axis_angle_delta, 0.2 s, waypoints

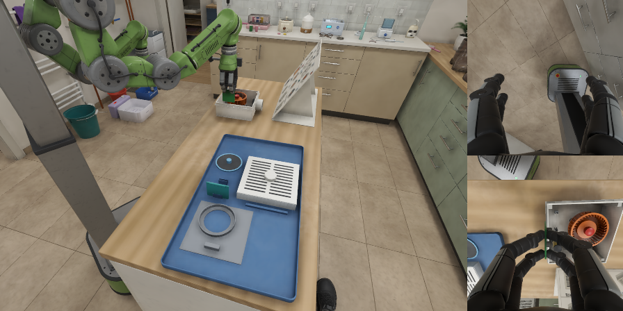R 530 -204 143, -1 -1 -100, 83 56 -1, 0, tips 19 -6 147, 18 8 147, -18 8 146, -18 -7 146. L 373 268 56, 0 0 -100, 0 -100 0, 126, tips 18 74 147, 18 -74 147, -18 -74 147, -18 74 147. Base. Camera -90 -942 581, 51 58 -64, 76 -65 1

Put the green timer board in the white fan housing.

right position: 1.9 2.8 0.2; rotation: 0.68 -0.73 0.04 0.6; thumb: 0.0 0.8 -0.3; index: 0.0 -1.1 -0.5; middle: 0.0 -1.0 -0.4; ring: 0.0 0.8 -0.3
left position: 0.0 0.0 0.0; rotation: -0.80 -0.59 -0.08 0.1
base: 0.0 0.0 0.0
